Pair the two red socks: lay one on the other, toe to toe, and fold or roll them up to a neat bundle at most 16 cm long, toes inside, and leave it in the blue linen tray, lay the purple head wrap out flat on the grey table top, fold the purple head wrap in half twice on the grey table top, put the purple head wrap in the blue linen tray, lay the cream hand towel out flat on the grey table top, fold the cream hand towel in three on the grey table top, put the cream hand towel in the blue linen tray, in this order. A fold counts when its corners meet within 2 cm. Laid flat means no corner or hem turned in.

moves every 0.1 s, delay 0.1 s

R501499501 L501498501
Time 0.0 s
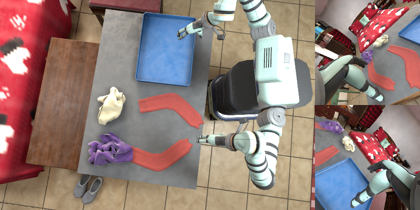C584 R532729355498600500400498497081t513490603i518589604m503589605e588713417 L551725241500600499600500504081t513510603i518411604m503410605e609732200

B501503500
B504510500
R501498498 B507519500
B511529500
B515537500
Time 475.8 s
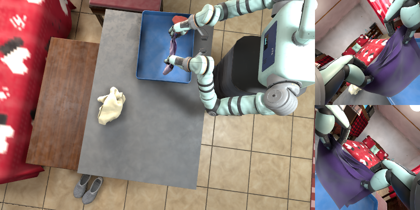C584 R515749366473596492404473502001t514532604i518546605m504546605e583765407 L511747331479597514594524475001t513466603i517453604m504453605e569768280

R486500507500500502500 L486499508501500502500
R483501509500500503500 L482500510501500503500
R481503511500500503500 L481502510501500503500
R481504510500500504500 L482503509501500504500
R482505509500500504500 L482504509501500504500
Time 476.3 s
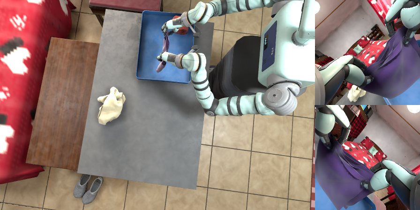C584 R505751370469595492405469502001t514532604i518546605m504546605e581762413 L501748336475596515593528476001t513466603i517453604m504453605e566764279

R482505509500500504500 L482506509502500504500
R482506509500500504500 L482507508502500504500
R483508508500500504500 L482508507501500505500
R484511507500500505500 L483510507501500505500
R485514507500500505500 L486513506502500504500
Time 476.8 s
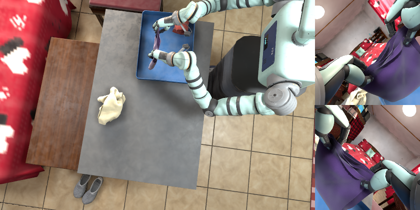C584 R494755375463593492407463502001t514532604i518546605m504546605e581760418 L490753341468593516590536476001t513466603i517453604m504453605e564762278

R487516506500500504500 L488516505502500504500
R491517505500500503500 L491518505501501504500
R499518502 L498518502
R506518499 L506519500
R513517498500500501500 L513517498
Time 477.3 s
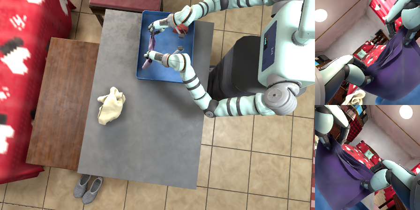C584 R489765377458591492409458502001t514533604i518546605m504546605e584762421 L486763343463591518588541476001t513466603i517453604m504453605e565763277

R517515497e513510505 L518515497
R518514497 L519514496e512511491
R518513497 L518514497
R518513497499500499500 L518514497500500499500
R519512497499500498500 L519512497500500498500
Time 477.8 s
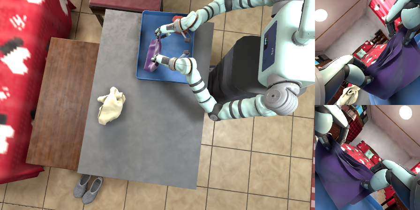C584 R498774376457590492410457503001t514533604i518546605m504546605e592769422 L495772342463591518588541476001t513466603i517453604m504453605e573770273

R520511497500500498500 L519512497
R520511497500500498500 L519512497499500498500
R519512497500499498500 L519512497499500497500
R519513497500500497500 L519513497
R519513497500500497500 L518513497499500498500e512506495
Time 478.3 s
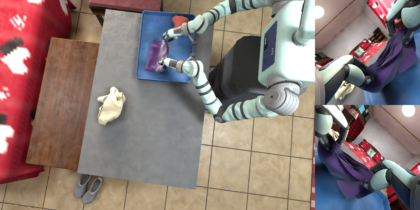C584 R508782374461592491408461502001t514532604i518546605m504546605e600774423 L505780340466592517590537476001t513466603i517453604m504453605e581776271

R518513497500500497500 L518513497499500497500
R518513497500500496500 L518513497499500496500
R518513497500500496500 L518513498499500496500
R517514498500500496500 L518513498499500496500
R517515498500500496500e510504502 L517514498499500496500
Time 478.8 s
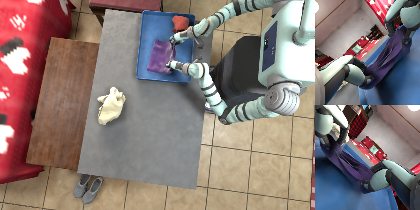C584 R519790373467594491406467503001t514532604i518546605m504546605e608779422 L515788339472595516592531476001t513466603i517453604m504453605e589780269

R516514498500500496500 L516513498499500496500
R515512498500500496500 L514512498499500496500e507503496
R511509498500500497500 L511509498499500497500
R507505499500500498500 L507505498499500498500
R504502500 L503502499
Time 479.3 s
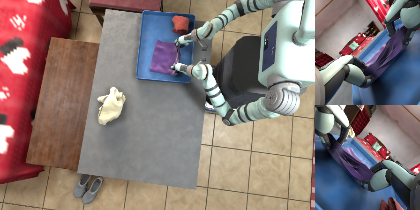C584 R526798372473596491404473503001t514532604i518546605m504546605e614781423 L522795338478597514594525475001t513466603i517453604m504453605e594782267

L501500500
L501499500
hold
hold
R502502499500500499500 L503502500500500499500
R503505499500500498500 L504506500
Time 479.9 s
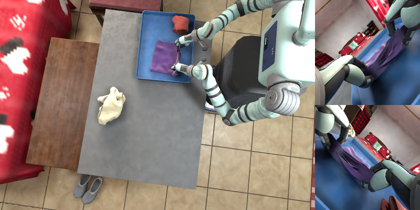C584 R526798372474596491403474503001t514532604i518546605m504546605e615781423 L523796338479597514594524475001t513466603i517453604m504453604e594783267

R504506500501500498500 L505507500500500498500
R504507500501499498500 L505507501499500498500
R504506499500499498500 L504507501499500498500
R504505499500500498500 L504506500500500498500
L503503500
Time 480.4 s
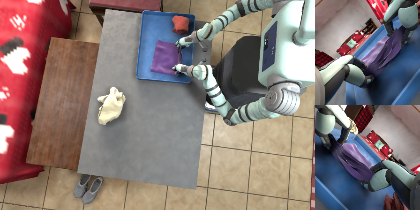C584 R528803372478597492402478502001t514532604i518546605m504546605e616782422 L525801338483598513595520475001t513466603i517453604m504453604e596783268

R501500500500500499500
hold
hold
hold
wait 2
R502499500500500498500 L501498499499500498500i500506498
